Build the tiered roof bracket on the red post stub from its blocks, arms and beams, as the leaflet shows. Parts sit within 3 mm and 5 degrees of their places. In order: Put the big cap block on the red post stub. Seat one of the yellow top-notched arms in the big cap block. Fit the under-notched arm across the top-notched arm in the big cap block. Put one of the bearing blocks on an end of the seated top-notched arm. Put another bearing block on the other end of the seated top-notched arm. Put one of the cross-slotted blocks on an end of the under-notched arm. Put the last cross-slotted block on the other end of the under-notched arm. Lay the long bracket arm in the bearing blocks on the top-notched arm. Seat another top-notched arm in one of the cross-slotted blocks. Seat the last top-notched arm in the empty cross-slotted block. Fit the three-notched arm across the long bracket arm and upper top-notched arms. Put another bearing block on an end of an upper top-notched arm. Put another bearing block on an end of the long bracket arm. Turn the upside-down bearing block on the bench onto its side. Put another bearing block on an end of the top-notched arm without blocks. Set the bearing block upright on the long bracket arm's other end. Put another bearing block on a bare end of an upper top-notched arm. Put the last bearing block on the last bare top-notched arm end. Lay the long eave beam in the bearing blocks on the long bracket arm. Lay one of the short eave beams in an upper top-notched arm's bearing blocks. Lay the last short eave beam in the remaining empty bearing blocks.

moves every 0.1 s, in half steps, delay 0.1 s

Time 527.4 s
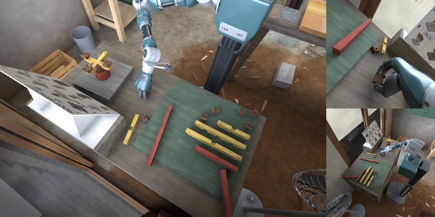C562 R474702382500600500450500413029t514524624i524568625m506568625r490540560l479540554e473640485

R467430577500544500500i499494499r500501497l500501498
R457426597500554500500
R453426602500558500500
R445430595501560498500r500501499l500501499
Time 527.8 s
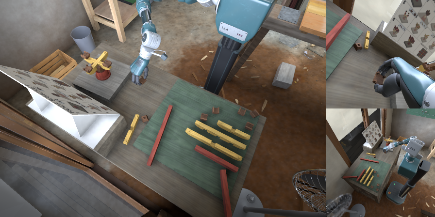C562 R466687399500600500425500434029t514524624i524568625m506568625r490541557l479540552e475625499

R438434586503562499500
R427438575502562501500
R417444567502564501500r499501499
R408448557500564500500
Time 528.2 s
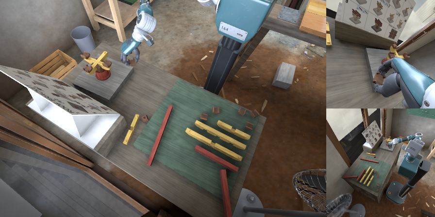C562 R452673417500600500403500474029t514524624i524568625m506568625r490542556l478541551e478615506

R399454545500562500500
R392460538502562501500
R391464534503562499500
R407476527502554501500e476532455
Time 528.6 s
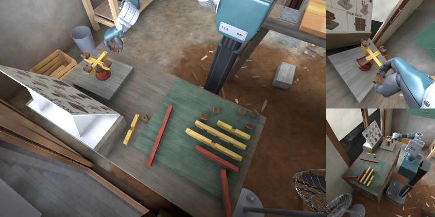C562 R426663427501600500403501526029t514524624i524568625m506568625r490542556l478541551e475620501

R433494518502538501500e483522461
R462510509501522503500e490518475
R488526504
R499528502
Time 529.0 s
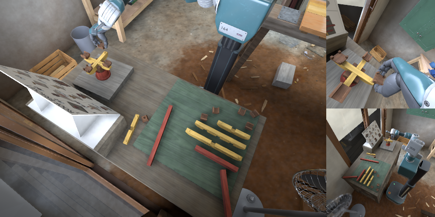C562 R416665430501600500410501544029t514524624i524568625m506568625r490542556l478541551e473623495

R503520499
R503510499
hold
hold
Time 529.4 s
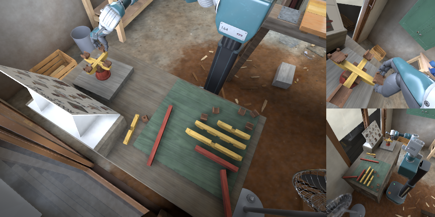C562 R416668430500600500410500544029t514524624i524568625m506568625r490542556l478541551e473624495

hold
hold
R504498500500502500500
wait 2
R502498501
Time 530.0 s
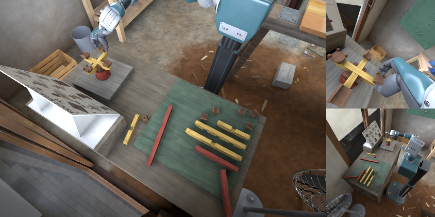C562 R416668430500600500410500545029t514524624i524568625m506568625r490542556l478541551e473624495

R504502501498500499500
R504506500496502500500
R506508500496502500500
R504506501
R504504501
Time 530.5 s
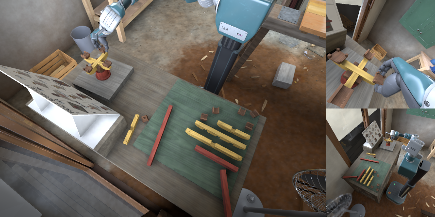C562 R416669429500600498411501545029t514524624i524568625m506568625r490542556l478541551e473624496

hold
hold
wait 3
R502500501
R502504501500498500500
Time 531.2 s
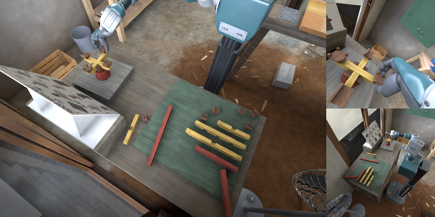C562 R416670429500600498411501545029t514524624i524568625m506568625r490542556l478541551e473624496

R502506501
R504506501
hold
hold
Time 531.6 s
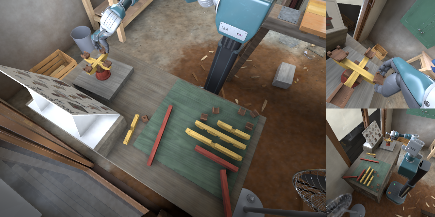C562 R416672430501600498410502545029t514524624i524568625m506568625r490542556l478541551e473624496

R502498501
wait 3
R504500500t501506499i499496499m500497499
R504502500t500499500i500499500m500499500
R503500499i500501500m500501500
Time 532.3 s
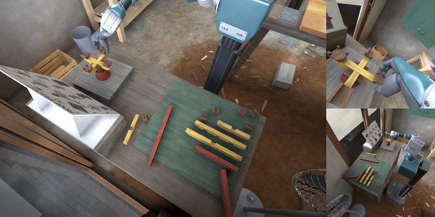C562 R416672430501600498410501545031t514522624i524568625m506569626r490542556l478541551e473624496

R503496499t500499500i500502500m500502500
R504494500t500499500i500503500m500503500
R506490500t500498500i500503500m500503500
R506468502t500492500i500508500m500509500r500500503l500499502
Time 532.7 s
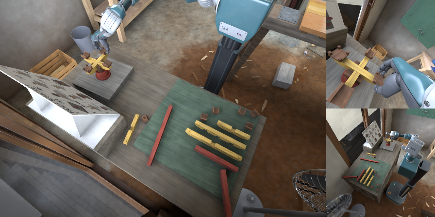C562 R417671429501600498410502545035t514521624i524571625m506572626r490542556l478541551e473624496

R506448500i500508500r500499504l501498505
R517450489499496502500t501495500r501497504
R531466473500490500500r500499505l500499502
R558480449500482500500l500500502
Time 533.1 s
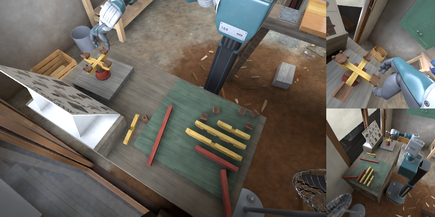C562 R420662427500600498409501541050t515514624i524579625m506579626r490540561l479539556e473623495

R582486430500476500500r500500504
R599490418502470501500r500500502
R605492416502468501500r500500502l500500502
R603496415500468500500e486524446
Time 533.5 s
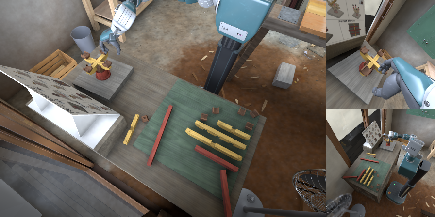C562 R439660410500600499402500522050t515514624i524579625m506580626r490540565l478539558e470629487

R601498414501468498500r500500501
R602500417501468498500l501500501
R605502416500468500500e488512429
R606500416500468500500e485480426
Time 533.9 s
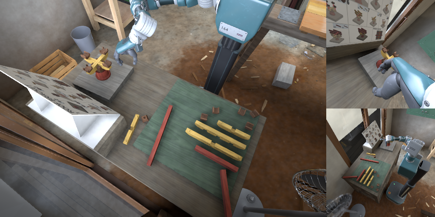C562 R463660390500600499400500495050t515514624i524579625m506580626r490540566l479539559e468633471

R605502416501468498500e487466420
R603510415501468498500e491462415
R603518415500468500500e500474410
R605520416500468500500e508484405
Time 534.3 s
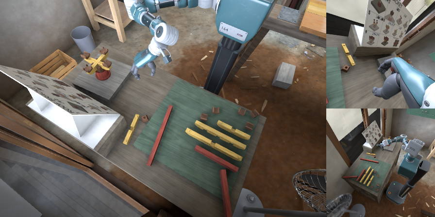C562 R485663371500600500404500472050t515514624i524579625m506580626r490540566l479539559e466627451

R605522414498468499500e518496402
R603524413500468500500e527510399
R602528412500468500500e532516405
R599532418500468500500e541520409
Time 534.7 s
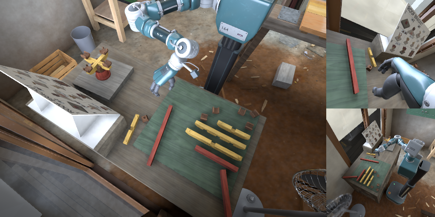C562 R504668355500600500412500452050t515514624i524579625m506580626r490540566l479539559e472627429

R600536422498470499500e544522418
R600540422498470499500e549522422
R599540420498468499500e554520424
R598540417500468500500e560520426
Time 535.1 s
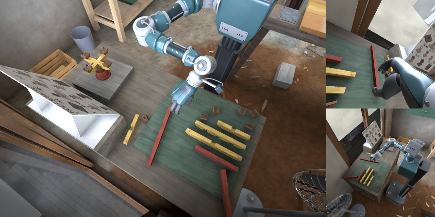C562 R525676337500600501425501433050t515514624i524579625m506580626r490540566l479539559e483632411

R599542420500470500500e565520430
R598546422498470499500
R593546424498472499500
R577542437498476499500
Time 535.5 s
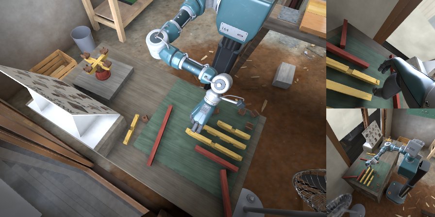C562 R545686320500600501442501419050t515514624i524579625m506580626r490540566l479539559e498636396

R558538454498482499500
R530538477
R508540495498498499500
R499526502
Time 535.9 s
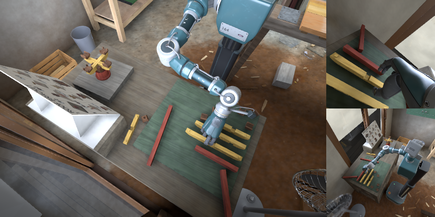C562 R553694314500600501449501414050t515514624i524579625m506580626r490540566l479539559e505641393

R499510502
hold
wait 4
R499500502
hold
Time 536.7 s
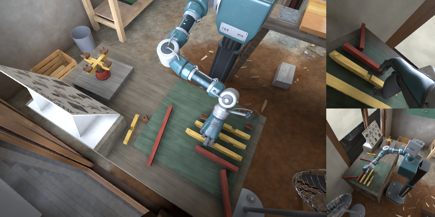C562 R553696314500600501449501414050t515514624i524579625m506580626r490540566l479539559e505642393

hold
hold
R501520503t500505500i500495500m500495500
R500540504499498502500
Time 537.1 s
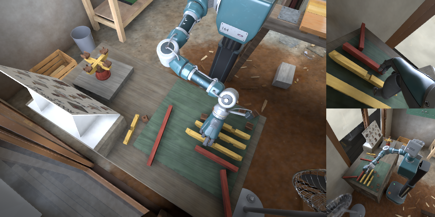C562 R553697314500600500449501414048t515515624i524578625m506579626r490540566l479539559e505642393

R501550503t500505500i500495500m500494500
R502544501t499500500i500499500m500499500
R502526501t500505499i500497499m500497499r500500499
Rt500501500i500498500m500499500r500500501
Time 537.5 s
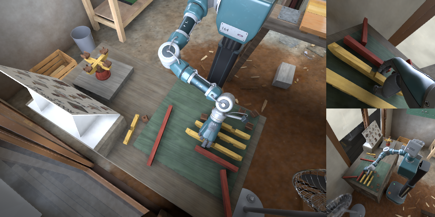C562 R553706314500600500450500414037t515521624i524573625m506573625r490540566l479539559e506647395

Rt500502500m500498500r500499500
R501500503t500506499i499497500m500496499r500500499l500500499
Rt500501500i499500500m500500499r499500500l500500501
Ri500501500m500501500r500500501
R501500498t500502501i501495500m500496501r500500501l500500501
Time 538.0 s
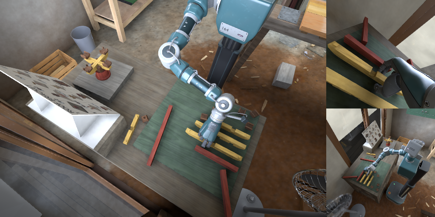C562 R553706314500600500449500414034t515523624i523572625m506572625r490540566l479539560e506647395

R500498496t500509500i501489500m500489500
R500498494t500511500i500488500m500488500
Rt500504500i500497500m500498500
R500492500t501505498i499499499m500499499r500500499l501500499
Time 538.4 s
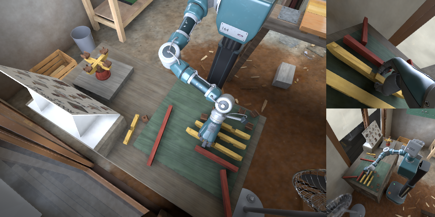C562 R552706313500600500449500414017t515529625i524562626m506562625r490540566l478539560e507647394

R499482502t501512496i499496498m500497498r500500497l501500497
R499470502t502516495i499492497m499493497
R500460500t501514496r500500497l501500497
R497456503t501514496i499491497m500492497r500500497l501500497e489474496
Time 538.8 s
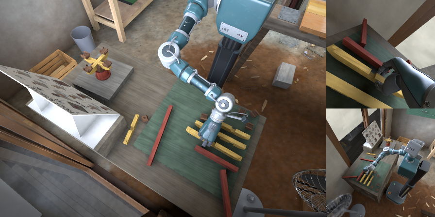C562 R552700313500600500449500414015t515532624i524563625m506562624r490540563l479539557e506645394

R489454511r500500497
R469454525i498492498r500500497l500500498
R443456543m499493498r500500497l500500498
R421458556501498498500e422476558
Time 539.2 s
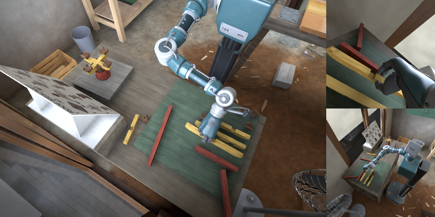C562 R547692317500600500449500414015t515532624i524562625m507562624r490540560l479539554e497640398

R409458564r500501498l500501498e414472574
R405458565e420474583
R406462567500498500500e425474591
R411464567r500501499l500501499e432474596
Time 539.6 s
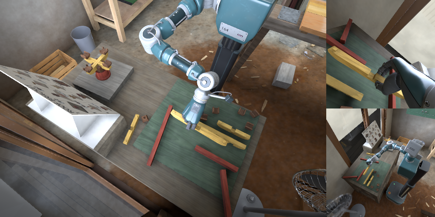C562 R527683330500600500450500413015t515532624i523562625m506562625r490540558l479540552e480634416

R413466566501498498500e442474598
R413468566e452476599
R413468566r499501499l500501499e459478604
R411470565500498500500e466474607
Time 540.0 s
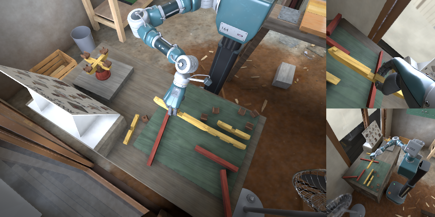C562 R508676344501600500451500413015t515532624i523562625m506562625r490541557l478541551e469629437

R409468566e473470612
R408468568t500515495r500501499
R409470566501498498500
R407472565
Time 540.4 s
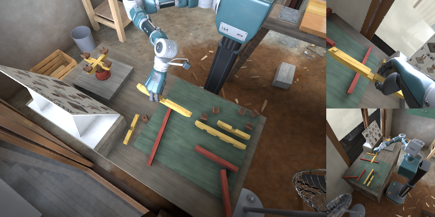C562 R488670359502600499452500412015t515532624i523562625m506562625r490542556l478542551e465623460

R406472569
R406470569498500499500
R405472565
R403474564500498500500
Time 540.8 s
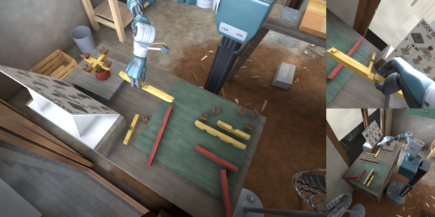C562 R467664373503600499453500412015t514532624i523562625m506562625r490543556l478542551e467620480

R404476566
R406476567500498500500
R406478567
R405480565498500499500
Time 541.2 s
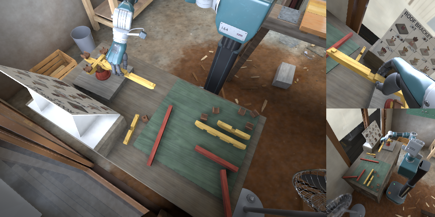C562 R445659387503600499455501411015t514532624i523562625m506562625r490543556l478542551e471617492

R405482565
R408482563500498500500
R409484564e500492504
R408486563500498500500e498494499
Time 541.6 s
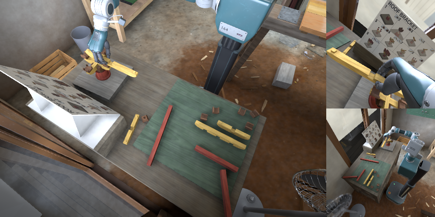C562 R424656401504600498455500411015t514532624i523562625m506562625r490543556l478542551e472616496

R406488567e495498492
R420494560500498500500e492500486
R443500545
R471512525
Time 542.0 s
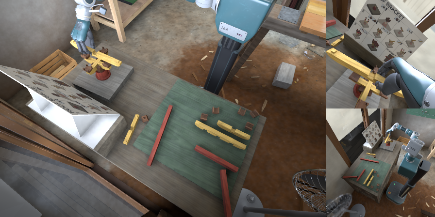C562 R405655414505600498456500410015t514532624i523562625m506562625r490543556l478542551e471616493

R491526512
R501528503
R504518501
R504506501
